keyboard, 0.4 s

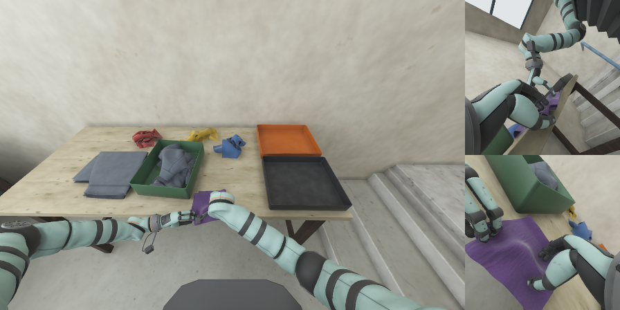R -67 616 318, 1 100 -1, -25 1 97, 41, tips 12 11 104, 17 65 105, 3 66 105. L -165 629 267, 72 65 24, -61 76 -20, 21, tips 13 -23 104, 18 -56 105, 3 -56 105. Base. Head 0 40. Camera 1429, 0 70 72, 100 0 0

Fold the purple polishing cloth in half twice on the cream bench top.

R> x1 L> a1 r6 w1 x20 thumb 1 -9 -3 index -1 6 -2 middle 0 2 -1
